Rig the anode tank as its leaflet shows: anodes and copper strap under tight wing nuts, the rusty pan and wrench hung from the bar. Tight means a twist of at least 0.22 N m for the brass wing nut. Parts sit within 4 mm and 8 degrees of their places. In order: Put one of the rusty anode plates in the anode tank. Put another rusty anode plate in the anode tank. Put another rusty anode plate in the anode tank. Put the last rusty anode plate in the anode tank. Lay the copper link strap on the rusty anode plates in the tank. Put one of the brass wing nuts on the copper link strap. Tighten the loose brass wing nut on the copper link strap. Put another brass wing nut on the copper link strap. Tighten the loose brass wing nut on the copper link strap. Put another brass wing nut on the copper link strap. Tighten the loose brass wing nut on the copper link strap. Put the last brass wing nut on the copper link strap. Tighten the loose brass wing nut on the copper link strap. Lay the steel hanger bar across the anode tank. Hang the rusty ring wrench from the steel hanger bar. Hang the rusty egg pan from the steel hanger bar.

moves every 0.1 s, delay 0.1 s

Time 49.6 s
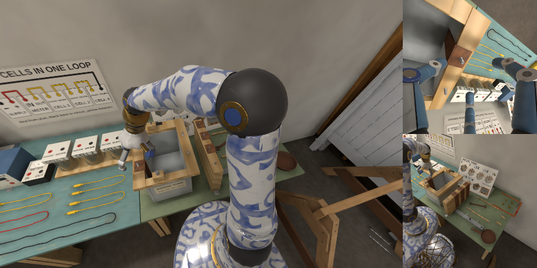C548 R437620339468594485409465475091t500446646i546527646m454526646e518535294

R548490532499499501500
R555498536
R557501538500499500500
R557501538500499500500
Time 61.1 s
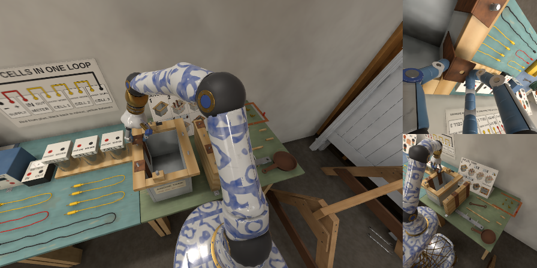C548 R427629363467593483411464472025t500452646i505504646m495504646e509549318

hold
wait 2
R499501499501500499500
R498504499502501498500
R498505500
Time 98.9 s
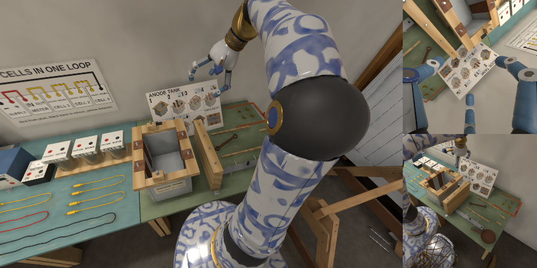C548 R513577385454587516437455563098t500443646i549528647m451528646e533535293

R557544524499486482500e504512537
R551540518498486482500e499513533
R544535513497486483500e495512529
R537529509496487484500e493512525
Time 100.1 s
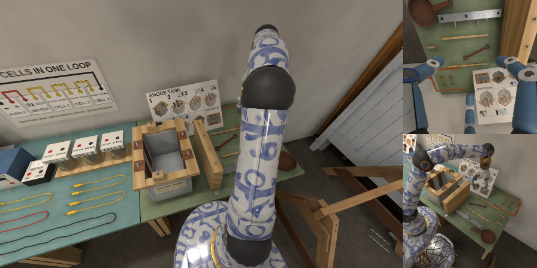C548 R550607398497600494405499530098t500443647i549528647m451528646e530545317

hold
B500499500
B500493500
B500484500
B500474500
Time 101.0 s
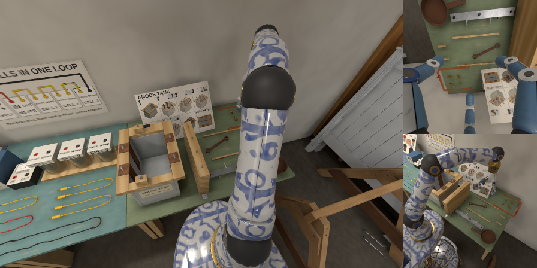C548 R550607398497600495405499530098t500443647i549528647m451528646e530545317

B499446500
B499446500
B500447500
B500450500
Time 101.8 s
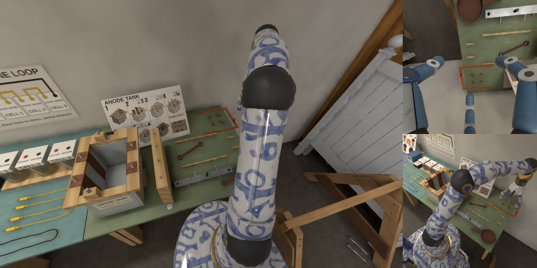C548 R550607398497600495405499530098t500443647i549528647m451528646e530545317

B500490500
B503497500
B511500500
B520501500
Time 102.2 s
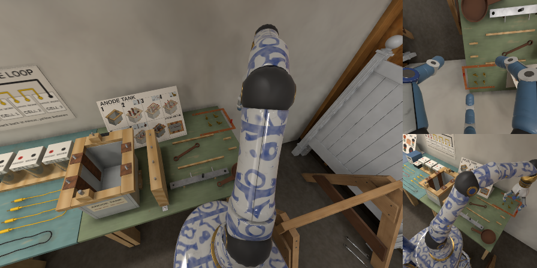C548 R550606398497600495405499530098t500443647i549528647m451528646e530545317

B528500500
B534500500
B538500500
B539500500
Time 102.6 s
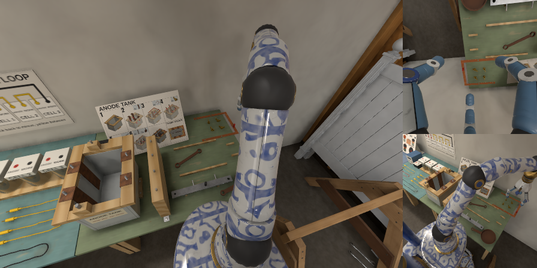C548 R550607398497600495405499531098t500443647i549528647m451528646e530545315

B537500500
B531500500
B524500500
B516500500
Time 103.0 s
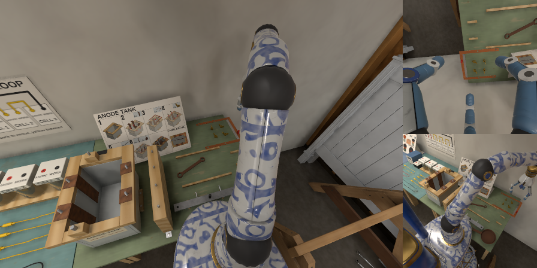C548 R550607397497600494405499530098t500443647i549528647m451528646e530545316

hold
hold
hold
R500500500
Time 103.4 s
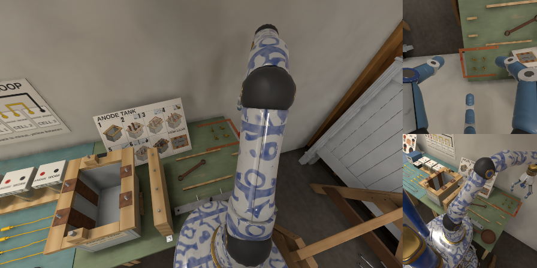C548 R550607398497600495405499531098t500443647i549528647m451528646e530545317

hold
hold
hold
hold
R500490500t500505500i497498500m504498500
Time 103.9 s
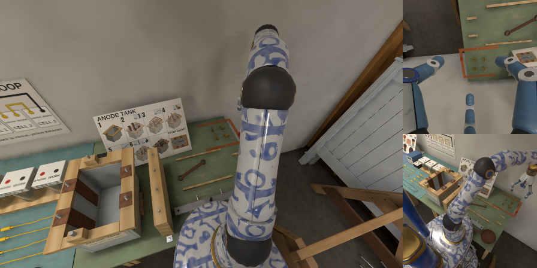C548 R550607397497600495405499530098t500443647i549528647m451528646e530545317

R500480500t500511500i492495500m508495500
R501479502t500513500i490494500m511494500
R502487506i490494500m510494500
R504515513t500510500i490494500m510494500
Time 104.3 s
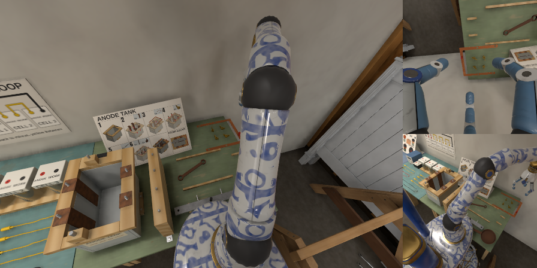C548 R550600398497600495405499531078t500454647i541524647m459524647e531546318

R505543518t500511500i489494500m510494500
R507559520t500512500i489494500m510494500
R508562520t500512500i489494500m510494500
R508562520t500511500i490494500m510494500
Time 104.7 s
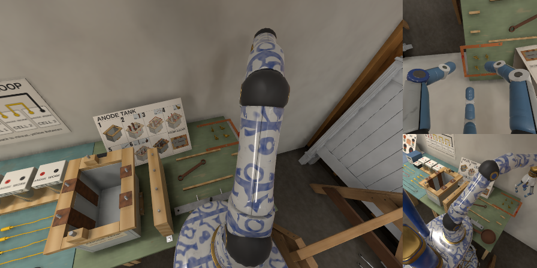C548 R552618406497600494405499531051t500467647i529517647m471517647e532553327

R507561521t500504499i495497498m505497499
R506560520t500501500i498499500m501499500
R506561519t500501499i498499499m502499499
R506560520t500507498i492495497m508495497
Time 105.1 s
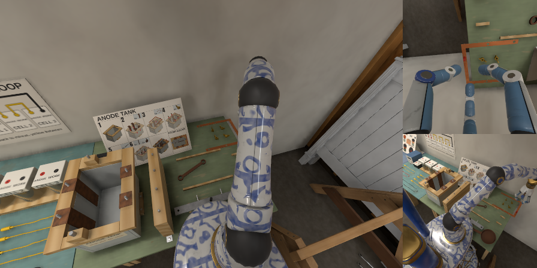C548 R555643414497600494405499531037t500474646i523513646m477513646e535565338

R506559521t500501500i499499500m501499500
R506555518t500501500i497499500m503499500
R506550514t500506498i492496497m508496497
R503539508t500501500i499500500m501500500
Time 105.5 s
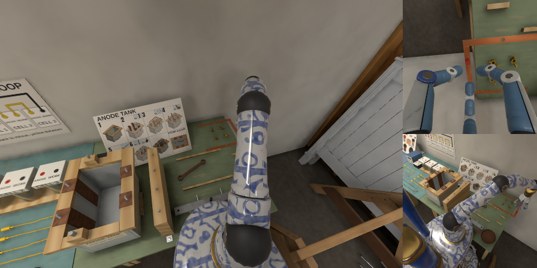C548 R557668422497600493405499531029t500477646i519511645m481511645e538582347

R501527502t500498502i504502502m497502502
R500514499
hold
Rt500499500
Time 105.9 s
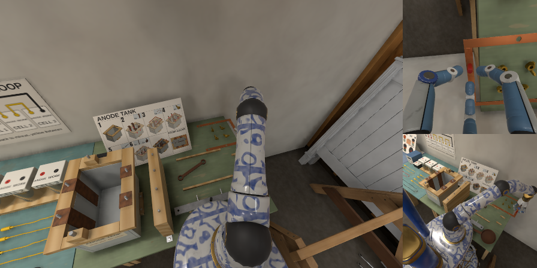C548 R558677423497600494405499530029t500477647i519511646m481511646e538586349

hold
R500501500
R500509501
R499517502500500499500e496511504
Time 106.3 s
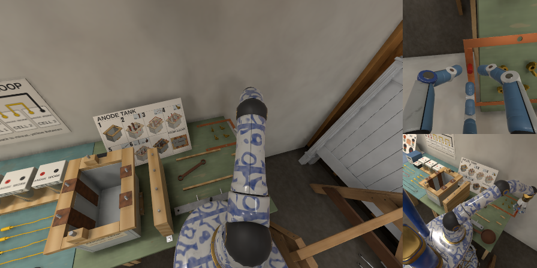C548 R558679423497600494405499530032t500476647i521512647m480512647e538586349

R500520502e495513505
R499518501
R500511500
hold
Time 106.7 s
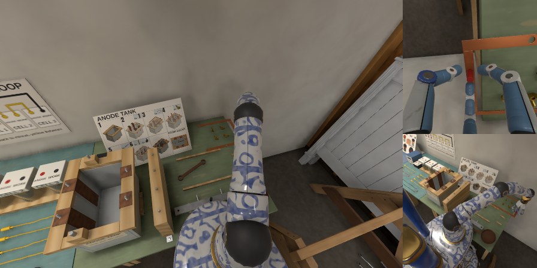C548 R558686424498600494405500530032t500476647i521512647m480512647e537591351

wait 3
Rt500503500i497498500m503498500
Rt500505500i495497500m505497500
Rt500505500
Rt500505500i495497500m505497500
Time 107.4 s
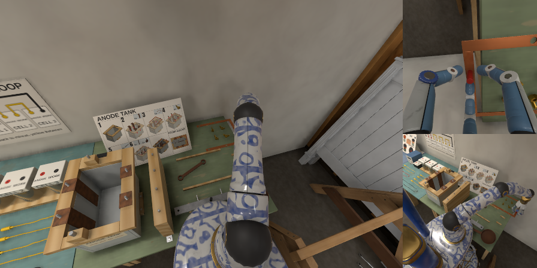C548 R558686424498600495405500530025t500479647i518510647m483510647e537591351

Rt500505500i495497500m505497500
Rt500505500i495497500m505497500
Rt500505500i495497500m505497500
Rt500505500i495497500m505497500
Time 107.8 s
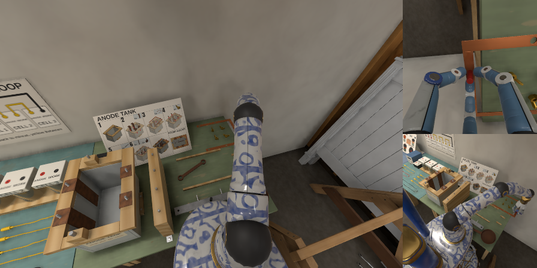C548 R558686424498600495405500530013t500485647i512507647m488507647e537591351

Rt500505500i495497499m501499499
Rt500501499i497499498m503498498
R500500500t500510494i486492491m515491490
Rt500517489i477487483m525486483
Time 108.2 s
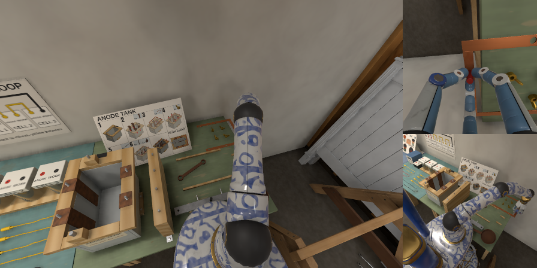C548 R558686424498600495405500530008t500488646i510506647m489506647e537591351

Rt500518489i476486483m525486482
hold
Rt500517490
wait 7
R500492500
R501485500
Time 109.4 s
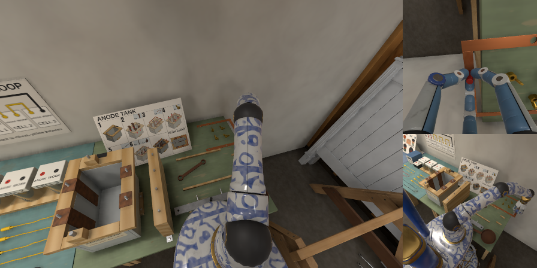C548 R558685424498600495405500531006t500489646i509505646m490506647e537590351

R501482500
R500482500t500518489i476487482m526486481
R500481501t500521487i473485478m529484478
R499481500t500522486i470483475m531483475
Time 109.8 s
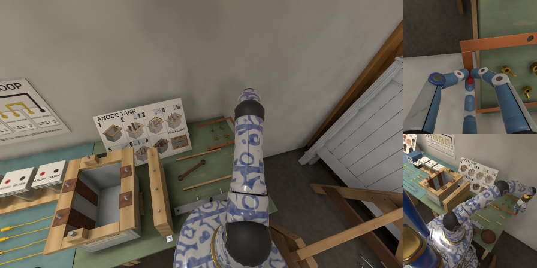C548 R558678424498600495405500531006t500490645i509505646m490506647e537586349

R500481500t500523485i469482473m532482473
R500478500500500501500
R502472499502500506500
R503465499504500511500
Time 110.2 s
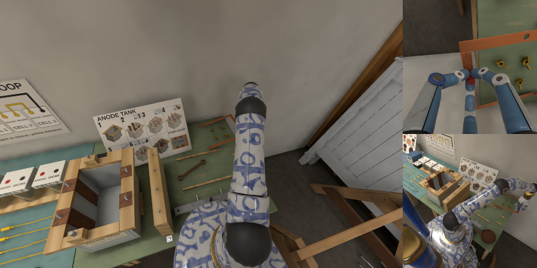C548 R558668424495600496405497531005t500491644i509506646m490507647e538581347

R503461499505500518500
R501460500506500521500t500521488m533480472
R501466500505500516500
R500474500503500508500t500520488i468483472
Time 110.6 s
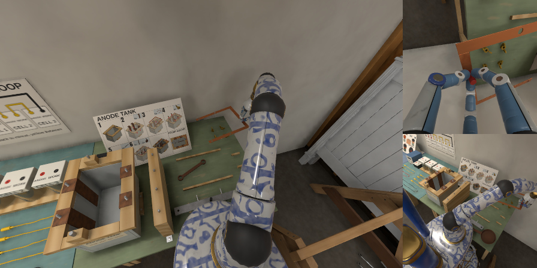C548 R558654424474596502408474530005t500492644i509505647m490507647e546577343

R499486500
hold
R501499500
R501499500500500501500
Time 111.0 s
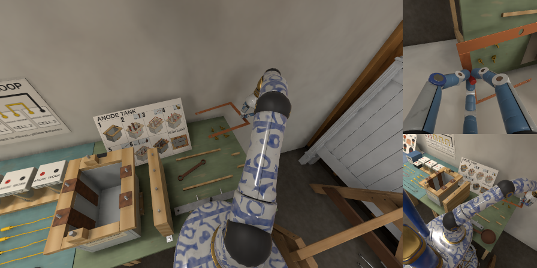C548 R558649424470595504409470529005t500492644i509506647m490507647e549574341

hold
R500498499
R499491494500499502500i467483471m533479470
R499481487
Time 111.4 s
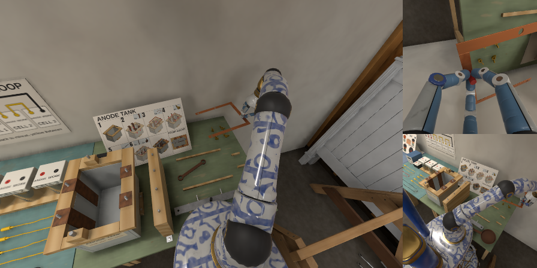C548 R559648423469595504409470529005t500492644i509506647m490507647e549573340

R501470480501499502500
R501462476500499503500
R501458474500499503500
R500457474500498503500
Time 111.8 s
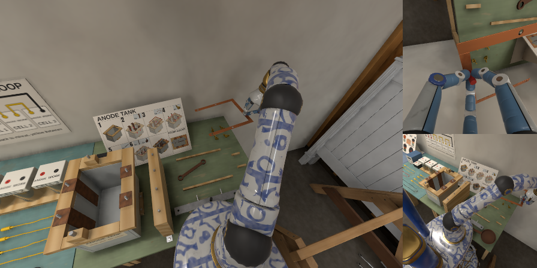C548 R559633414467594504410467528005t500492644i509506647m490507647e549561331

R499458473500498504500
R499459472499498504500t500519488m533480470
R493465474499496503500
R483472476500494502500
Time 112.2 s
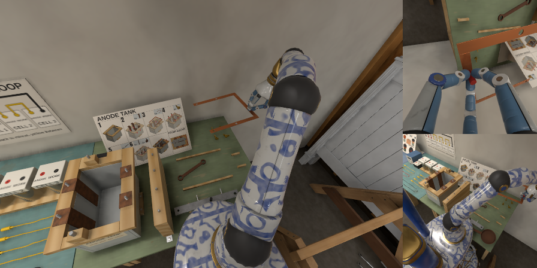C548 R557617402463593503410464524005t500492644i509506647m490507647e547551321

R470481479500491501500
R458489481499488501500
R450496483499486501500t500518489i466484471
R446500483499485501500
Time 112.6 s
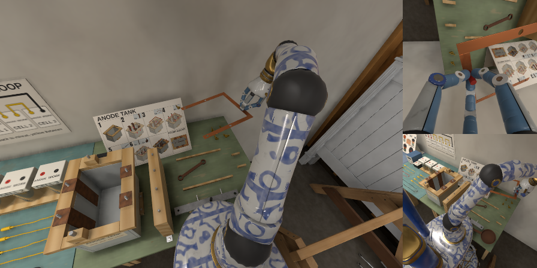C548 R541612394463593497408463510005t500492644i509506647m490507647e541544313

R445502483499485501500
R444502484499485501500
R445501485500484501500
R445501485500484501500
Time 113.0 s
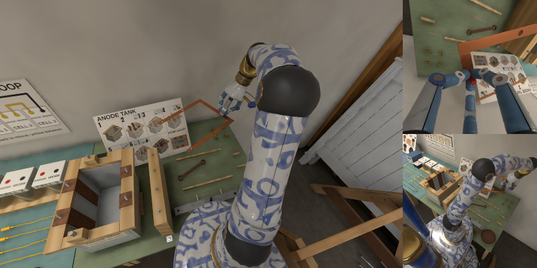C548 R517613387465593488408463489005t500492644i509506647m490507647e533541309

R445502484500485501500
R445502484500485501500
R446501484500485501500t499517490i466484470
R446500485500485501500
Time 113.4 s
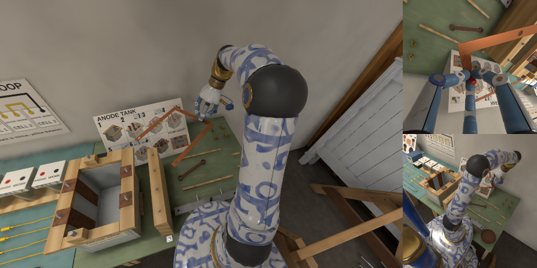C548 R493614380468593481412464468005t500492644i509506647m490507647e527540307

R445500485499485501500e481503505
R445500485499485501500
R445501485500485501500m534480469
R446501485500486501500
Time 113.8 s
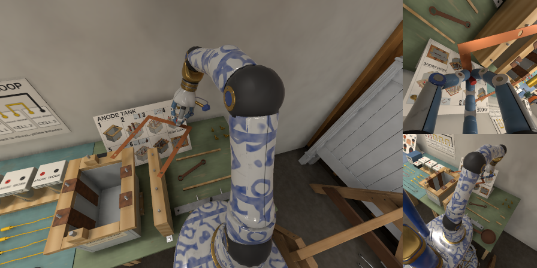C548 R469615373473593474422464450005t500492644i509506647m490507647e519542310

R446502485499486501500
R446501485499485501500
R445501485500485501500
R445501484501485501500t499516491m535480469
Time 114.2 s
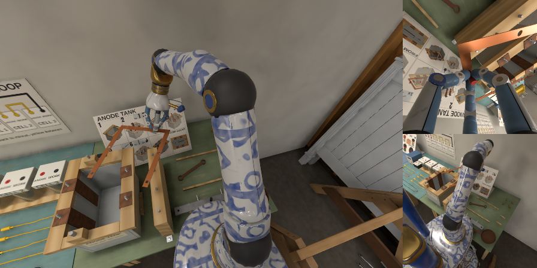C548 R446616366480593468434464434005t500492644i509506647m490507647e509547316

R445500484500485501500
R446500484500485501500
R446501484499486502500
R448502485499486502500
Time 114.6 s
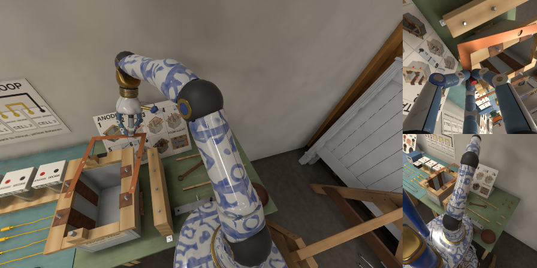C548 R422616358487593465451464421005t500492644i509506647m490507647e495557322

R455504487499488501500
R464506490499490501500
R478513494499494501500
R490520498t499515492i465484470m536480468
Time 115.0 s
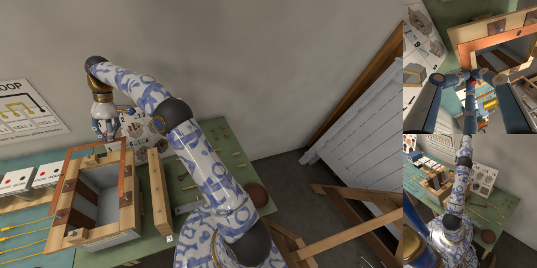C548 R407620353493593463463463415005t500492644i509506647m490507647e481570324

R498521500
R501519500500500501500
R501511500
R501503500
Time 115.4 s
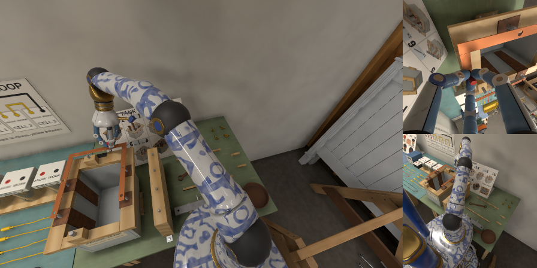C548 R406627353492593463464463415005t500491645i508506647m489507647e481570325

hold
hold
hold
R501500500498499501500t499515492m536481467
R501501499497497502500
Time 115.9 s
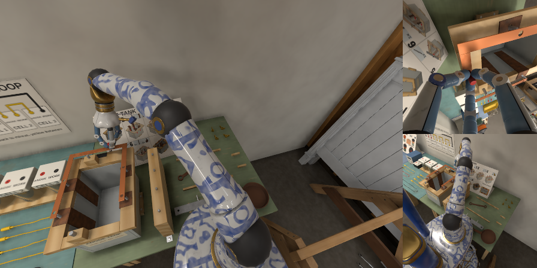C548 R406628353492592463464463415005t500491645i508506647m489507647e481570325

hold
R500500499498498501500
hold
hold
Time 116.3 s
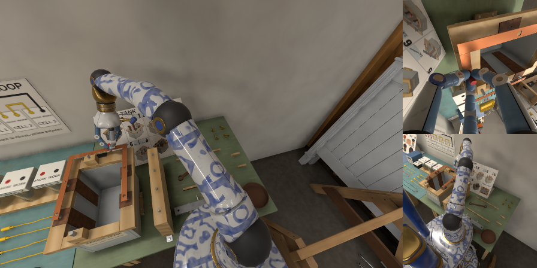C548 R406628353492591460467459415005t500491645i509506647m490507647e481571326

R501499500t499514493i465485469m536481466
hold
hold
R501499500499500501500
R502500500498501502500
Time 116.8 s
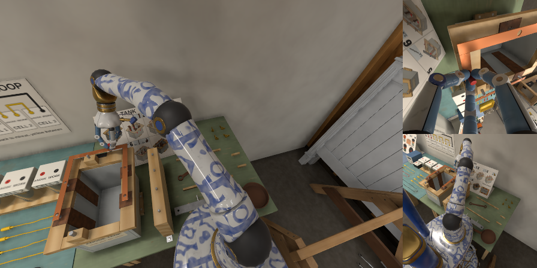C548 R407628353492591460467459415005t500491645i508506647m490507647e481571326

R502502500
R501504500
R500505500499500500500
R500506500
